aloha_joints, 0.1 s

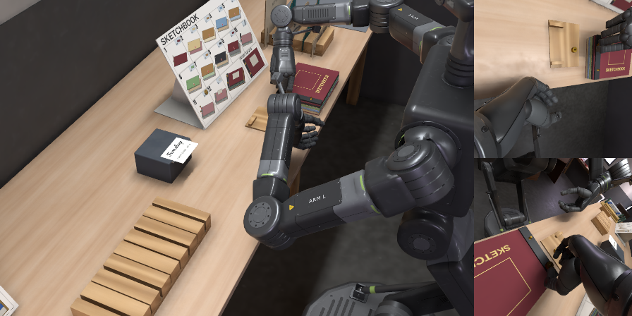R joints 83 50 -91 65 125 -89 -104, 477 -315 55, 0 0 -100, -44 90 0, 12, tips 17 28 106, 18 66 108, 7 44 74, -10 40 66, -21 39 60. L joints 53 15 -63 106 71 -78 112, 321 -135 89, -57 -73 -38, -57 1 82, 18, tips 15 -30 125, 21 -64 126, 4 -63 126, -12 -64 122, -27 -66 109. Torso joints 314. Base. Camera 5 1027 1016, 33 -68 -66, -90 -43 0
[0.930, 0.266, -1.105, 1.859, 1.245, -1.357, 1.952, 0.19, 0.015, -0.030, 0.125, 0.021, -0.064, 0.126, 0.004, -0.063, 0.126, -0.012, -0.064, 0.122, -0.027, -0.066, 0.109, 1.453, 0.870, -1.596, 1.135, 2.174, -1.551, -1.824, 0.12, 0.017, 0.028, 0.106, 0.018, 0.066, 0.108, 0.007, 0.044, 0.074, -0.010, 0.040, 0.066, -0.021, 0.039, 0.060, 0.314, 0.000, 0.000, 0.000]

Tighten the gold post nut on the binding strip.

[0.930, 0.267, -1.105, 1.858, 1.246, -1.357, 1.951, 0.19, 0.015, -0.030, 0.125, 0.021, -0.063, 0.126, 0.004, -0.064, 0.126, -0.012, -0.064, 0.122, -0.027, -0.066, 0.109, 1.449, 0.867, -1.597, 1.130, 2.172, -1.549, -1.825, 0.13, 0.018, 0.028, 0.106, 0.018, 0.066, 0.108, 0.007, 0.043, 0.073, -0.010, 0.040, 0.066, -0.021, 0.039, 0.060, 0.314, 0.000, 0.000, 0.000]
